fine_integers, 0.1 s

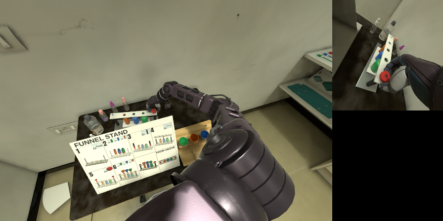R 500 -319 129, -1 -1 -100, 77 64 -1, 29, tips 12 17 105, 20 60 105, 5 58 105, -8 34 49, -18 34 44. Base. Head -42 52. Camera 105 -54 741, 45 -41 -79, -68 -74 0
50044,-31853,12914,-13326,-28374,183,2913,1191,1736,10456,1997,5972,10524,499,5847,10497,-798,3429,4876,-1815,3434,4367,0,0,0,-7411,9140

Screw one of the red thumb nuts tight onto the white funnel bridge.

50188,-31741,12948,-6343,-30748,58,2270,1291,2036,10456,1997,5872,10524,499,5747,10497,-798,3329,5576,-1813,3269,4998,-12,-13,-6,-7397,9137
